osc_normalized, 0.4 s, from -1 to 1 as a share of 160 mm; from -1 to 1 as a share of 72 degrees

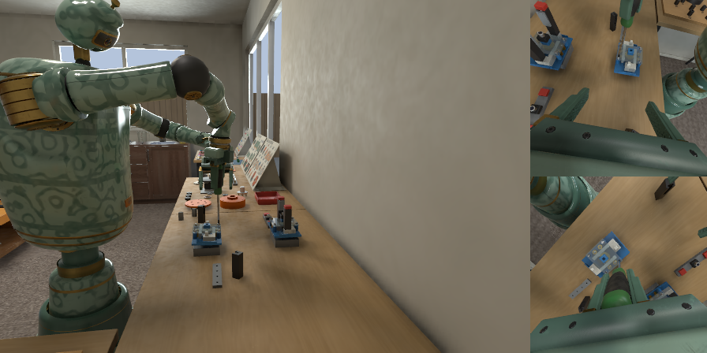R 410 67 987, -8 5 -100, 44 90 1, 29. L 397 241 940, 0 -71 -71, -100 0 0, 100. Base. Camera 455 -958 1216, 11 97 -20, 99 -11 1

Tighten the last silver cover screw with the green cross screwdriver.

[-0.004, 0.008, 0.000, 0.001, 0.005, -0.650, 1.00, 0.000, 0.000, 0.000, 0.000, 0.000, 0.000, -0.82, 0.000, 0.000, 0.000]
